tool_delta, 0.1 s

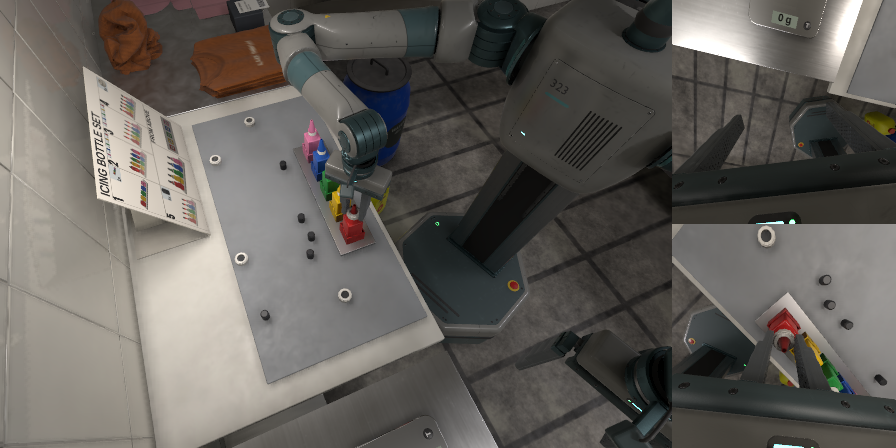R 55 740 451, 0 100 0, -90 0 44, 32. L 343 579 39, 0 100 0, -69 0 73, 128. Base. Camera 876, 2 87 49, 100 -2 0

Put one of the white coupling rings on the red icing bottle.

R499501503500500576495 L500500500 B500500500
